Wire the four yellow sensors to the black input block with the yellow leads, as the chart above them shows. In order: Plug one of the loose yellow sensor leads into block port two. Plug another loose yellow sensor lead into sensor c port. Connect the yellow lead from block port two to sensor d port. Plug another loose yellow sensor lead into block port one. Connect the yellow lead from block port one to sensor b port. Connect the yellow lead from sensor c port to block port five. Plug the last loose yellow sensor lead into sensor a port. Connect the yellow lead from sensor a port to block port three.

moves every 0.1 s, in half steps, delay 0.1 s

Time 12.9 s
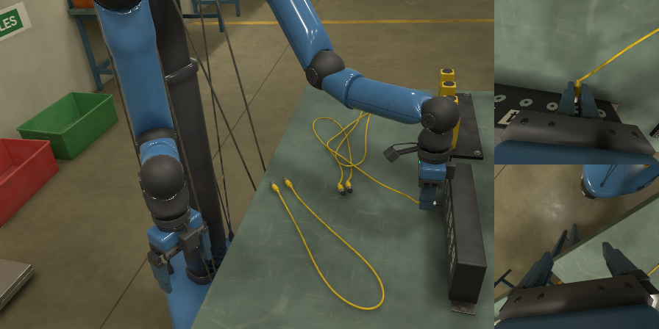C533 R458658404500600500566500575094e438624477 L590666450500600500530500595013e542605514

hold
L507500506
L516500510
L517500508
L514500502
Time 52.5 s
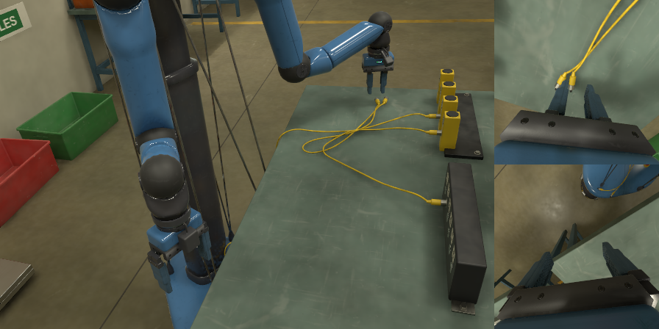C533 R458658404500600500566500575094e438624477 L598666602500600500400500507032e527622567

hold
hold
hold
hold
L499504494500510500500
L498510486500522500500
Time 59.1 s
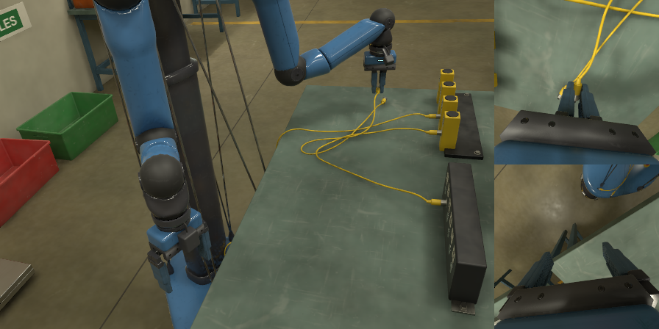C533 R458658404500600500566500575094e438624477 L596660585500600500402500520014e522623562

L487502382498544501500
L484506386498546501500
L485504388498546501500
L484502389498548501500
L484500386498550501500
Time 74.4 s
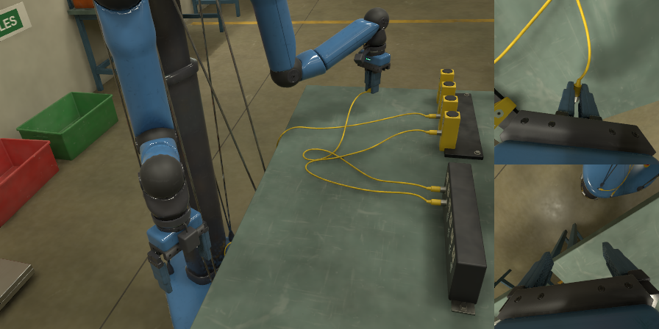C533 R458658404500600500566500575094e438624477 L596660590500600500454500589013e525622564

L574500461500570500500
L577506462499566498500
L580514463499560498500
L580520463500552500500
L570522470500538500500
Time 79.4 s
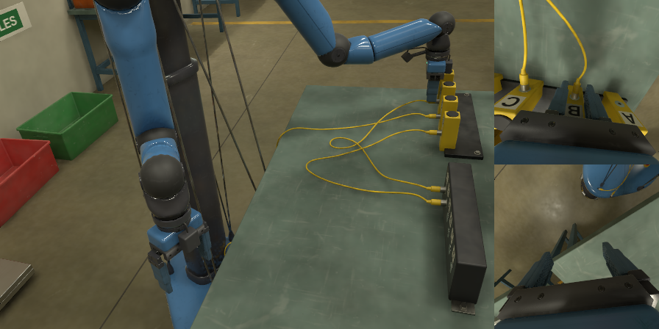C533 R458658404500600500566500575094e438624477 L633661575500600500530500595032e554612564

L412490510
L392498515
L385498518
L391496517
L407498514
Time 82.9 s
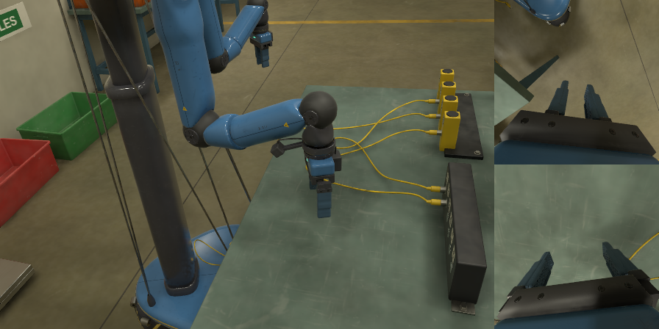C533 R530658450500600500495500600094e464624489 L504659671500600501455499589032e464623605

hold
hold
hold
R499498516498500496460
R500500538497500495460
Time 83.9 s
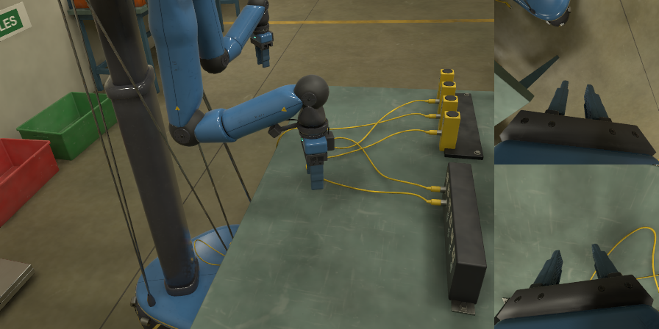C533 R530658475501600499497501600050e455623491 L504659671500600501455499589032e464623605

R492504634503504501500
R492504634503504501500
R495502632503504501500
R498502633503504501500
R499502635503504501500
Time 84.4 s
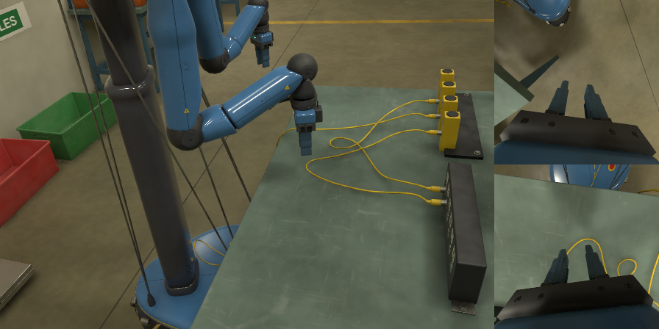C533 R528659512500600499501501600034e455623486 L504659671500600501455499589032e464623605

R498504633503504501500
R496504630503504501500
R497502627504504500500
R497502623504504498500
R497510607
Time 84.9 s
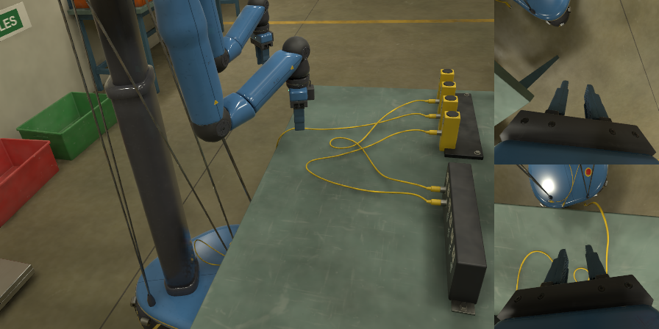C533 R527660547500600499505501600034e469623494 L504659671500600501455499589032e464623605

R498518585503502501500
R500522553
R498520525
R497512508
R501504502
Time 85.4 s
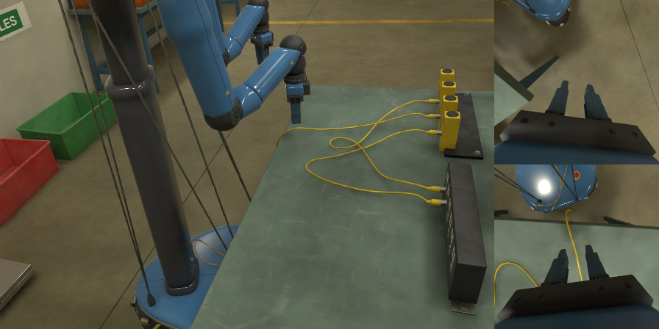C533 R526665564500600500506500600034e476622503 L504659671500600501455499589032e464623605

R502500499500500500500
hold
R500502500
R498512496500496500500
R496524491500494500500
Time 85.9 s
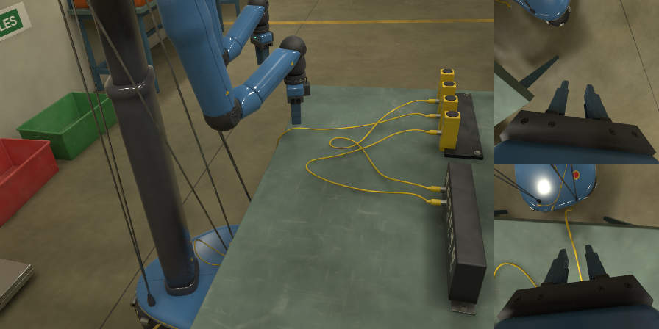C533 R526666564500600500506500600034e476622503 L504659671500600501455499589032e464623605

R496538491500492500500
R497548493500492500500
R497540495500494500500
R497524499
R498512501
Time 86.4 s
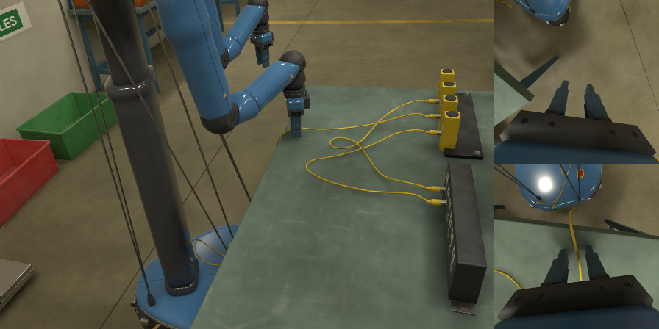C533 R525676562500600500499500600034e474622501 L504659671500600501455499589032e464623605

hold
hold
R500498500
hold
hold
R500500500500500500466
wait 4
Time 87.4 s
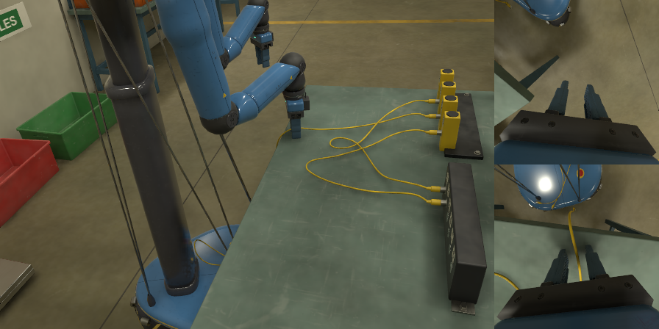C533 R525677562500600500499500600034e474622501 L504659671500600501455499589032e464623605

hold
hold
hold
R500490500
R501476497
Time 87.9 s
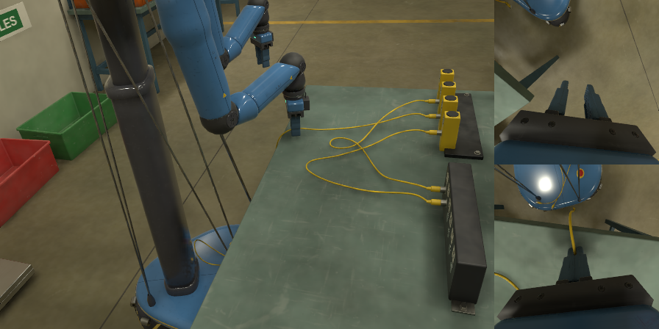C533 R525677562500600500499500600003e474622501 L504659671500600501455499589032e464623605

R505458491
R510440480
R518434463
R529442444
R538460430
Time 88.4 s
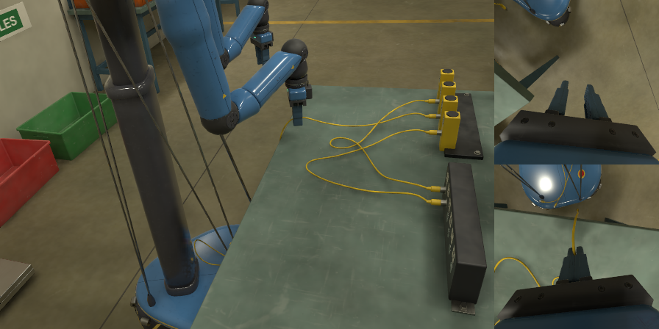C533 R528664557500600500499500600003e474623500 L504659671500600501455499589032e464623605

R544480420
R549494416
R548498414
R545500413499498498500
R545502413
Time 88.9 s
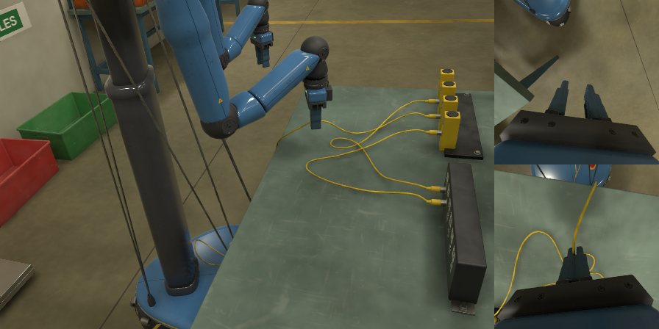C533 R540658535500600500499499600003e474623496 L504659671500600501455499589032e464623605

R545502413
R545500413
R547498412
R552498412498498501500
R549508416
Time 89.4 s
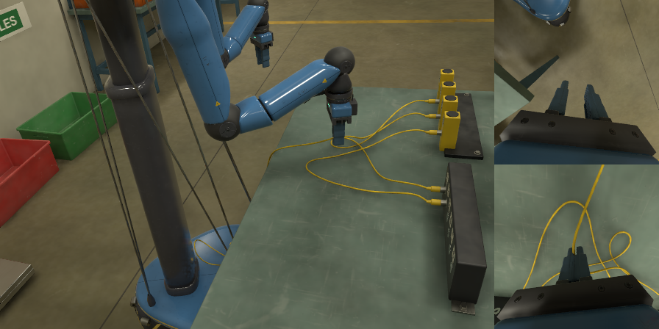C533 R552658511500600501498499600003e478623492 L504659671500600501455499589032e464623605

R545520422
R536534435
R526548452
R515550471
R508538485
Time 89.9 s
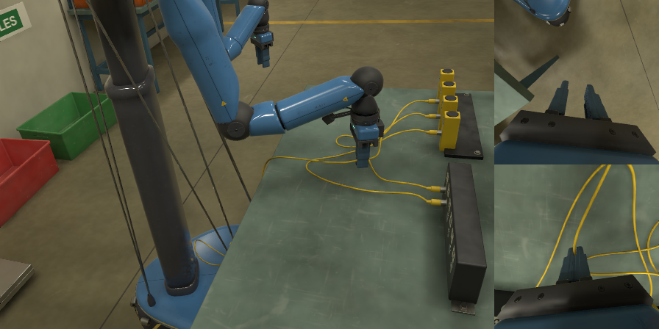C533 R564667491499600500498500600003e485621489 L504659671500600501455499589032e464623605

R504522494499500498500
R501508497
hold
hold
hold
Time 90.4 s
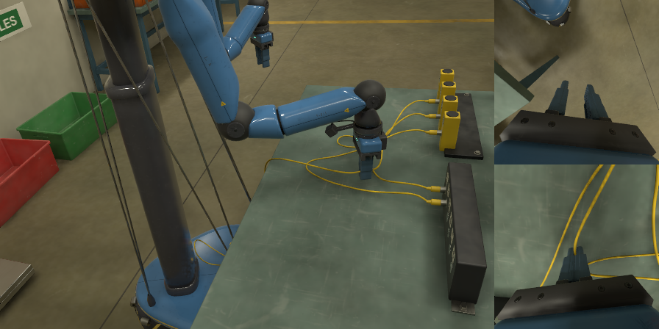C533 R564672489500600500498500600003e485621489 L504659671500600501455499589032e464623605

hold
hold
hold
hold
hold
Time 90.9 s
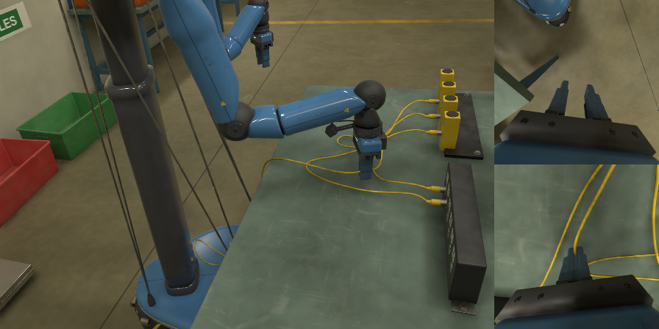C533 R564672489500600500498500600003e485621489 L504659671500600501455499589032e464623605

hold
hold
hold
hold
hold
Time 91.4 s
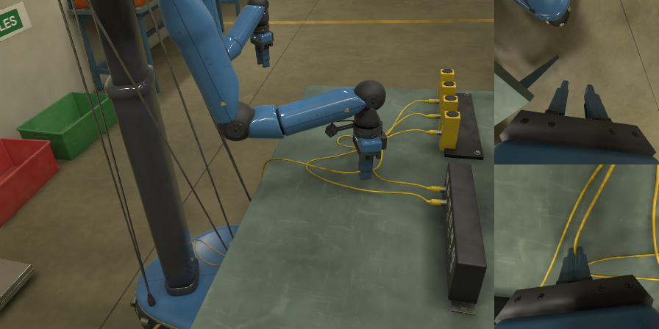C533 R564672489500600500498500600003e485621489 L504659671500600501455499589032e464623605

hold
hold
hold
hold
hold
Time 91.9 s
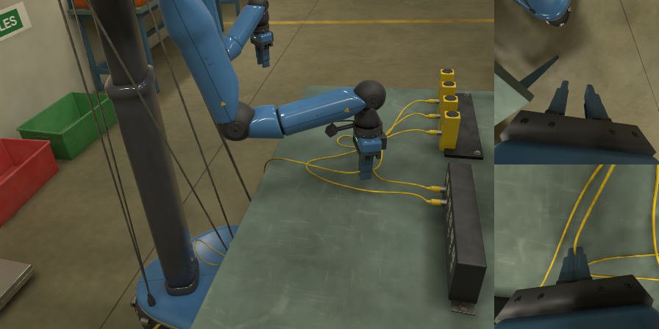C533 R564672489500600500498500600003e485621489 L504659671500600501455499589032e464623605

hold
hold
R500500500500500500537
hold
hold
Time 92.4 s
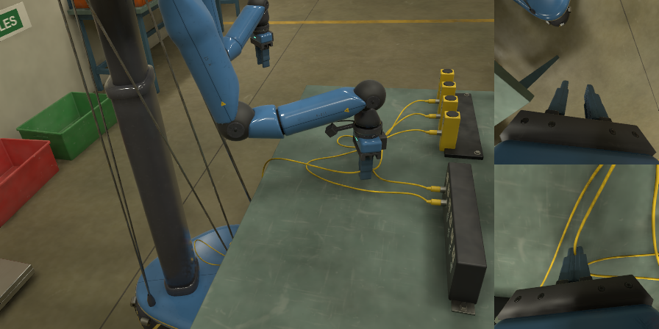C533 R564672489500600500498500600003e485621489 L504659671500600501455499589032e464623605

hold
hold
hold
hold
hold
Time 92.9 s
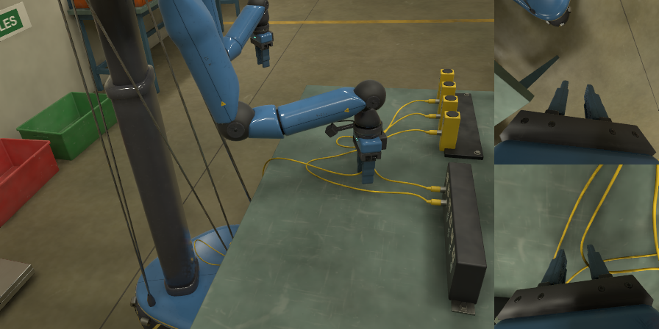C533 R564672489500600500498500600040e485621489 L504659671500600501455499589032e464623605

R500490500
R500476500
R495462503
R483450510500504500500
R465456525500506500500
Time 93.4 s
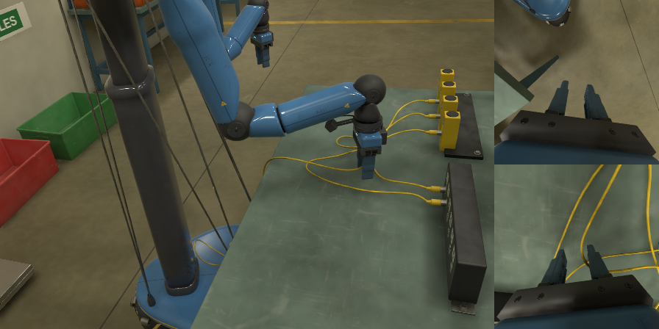C533 R563665490500600500498500600040e484621489 L504659671500600501455499589032e464623605

R444476541500508500500
R422494556500512500500
R404498564501514502500
R397500568501514502500
R396504570501516502500
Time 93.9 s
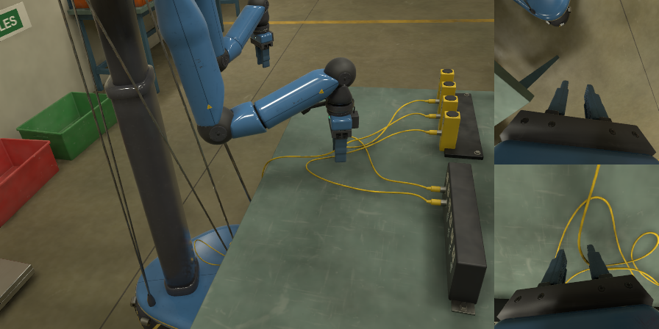C533 R547660502501600500507500600040e470624490 L504659671500600501455499589032e464623605

R397506568501516502500
R402506565500514500500
R414508557503510501500
R432514547503508501500
R452518535
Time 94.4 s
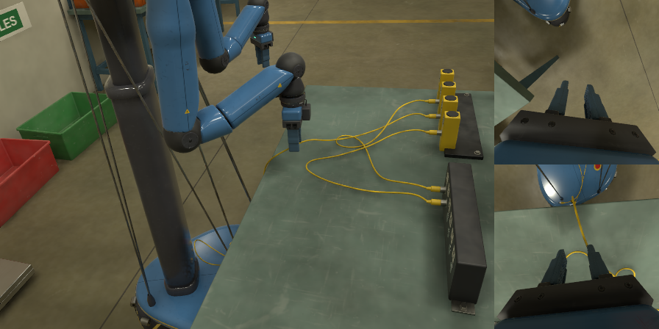C533 R520662520501600499520500598040e452623482 L504659671500600501455499589032e464623605

R471520522501502502500
R485516509
hold
hold
hold
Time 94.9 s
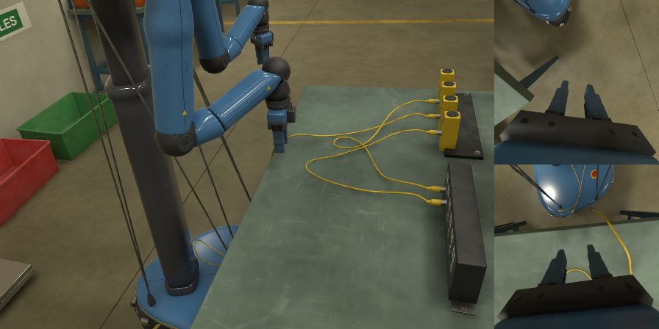C533 R512666525500600499522501597040e449622478 L504659671500600501455499589032e464623605

hold
hold
hold
hold
hold
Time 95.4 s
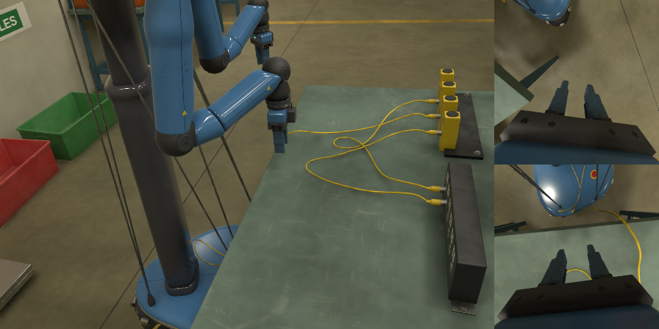C533 R512666525500600500522500597040e449622478 L504659671500600501455499589032e464623605

hold
hold
hold
hold
hold
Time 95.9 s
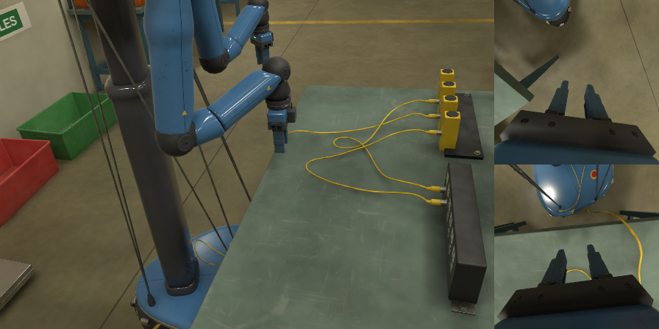C533 R512666525500600500522500597040e449622478 L504659671500600501455499589032e464623605

hold
hold
hold
hold
hold
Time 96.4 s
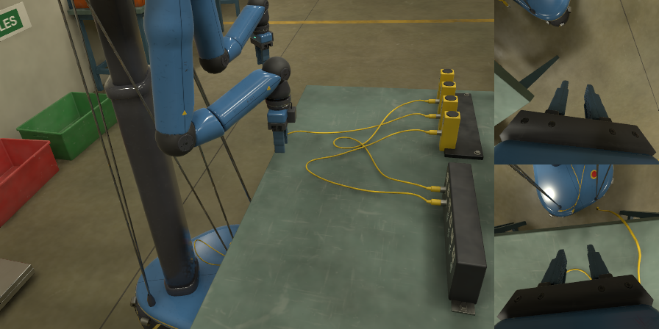C533 R512666525500600500522500597040e449622478 L504659671500600501455499589032e464623605

hold
hold
hold
hold
hold
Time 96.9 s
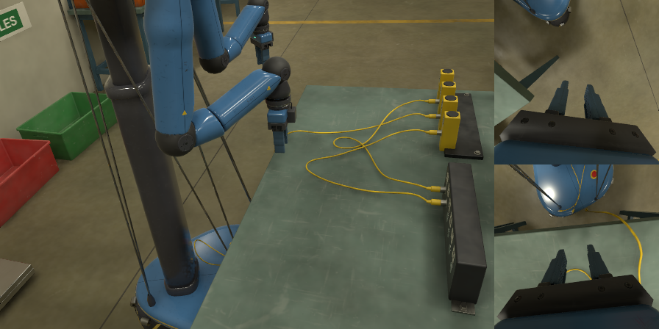C533 R512666525500600500522500597040e449622478 L504659671500600501455499589032e464623605

hold
hold
hold
hold
hold
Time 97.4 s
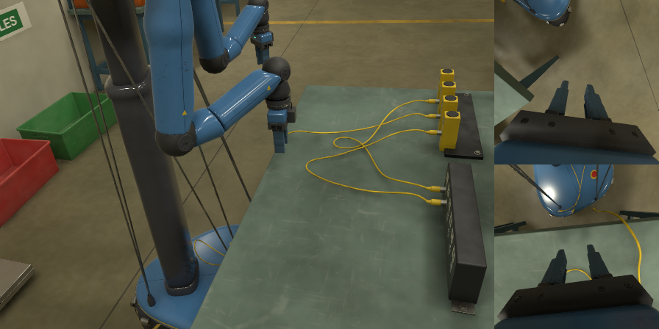C533 R512666525500600500522500597040e449622478 L504659671500600501455499589032e464623605

hold
hold
R504502514500496500500
R512502530500492500500
R521500550500482500500
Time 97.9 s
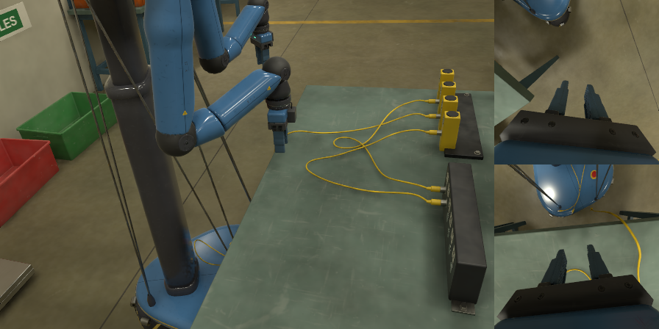C533 R512666527500600500521500598040e450622479 L504659671500600501455499589032e464623605

R528500569500470500500
R532502582500460500500
R535502585502458499500
R531502576502466499500
R524502562500476500500
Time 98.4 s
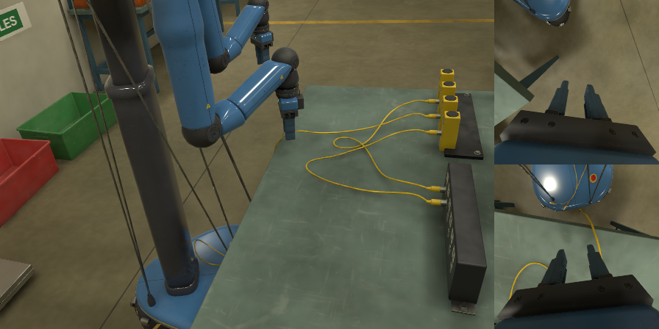C533 R520666546500600500492500600040e465624490 L504659671500600501455499589032e464623605

R516500543501486502500
R511500528
R506500513502498499500
hold
hold
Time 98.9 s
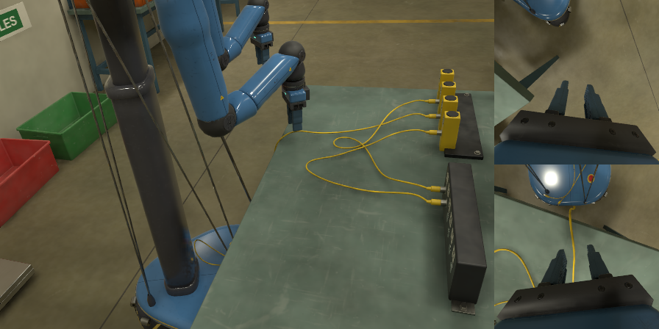C533 R525667557500600500479500598040e472623498 L504659671500600501455499589032e464623605

hold
hold
hold
hold
R500500500500502500500
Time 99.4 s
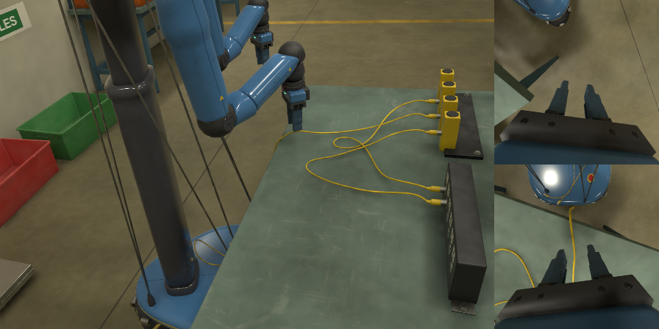C533 R525667557500600500479500598040e472623498 L504659671500600501455499589032e464623605

R501510497500506500500
R501522493500510500500
R500534491500512500500
R499542494500512500500
R501536497500508500500
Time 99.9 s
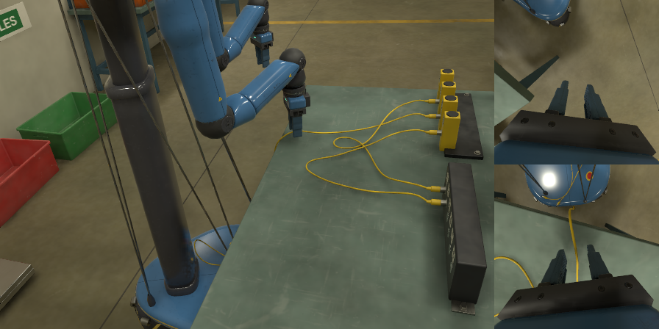C533 R525673555500600500487500599040e471623497 L504659671500600501455499589032e464623605

R500522500
R500510500
hold
hold
hold
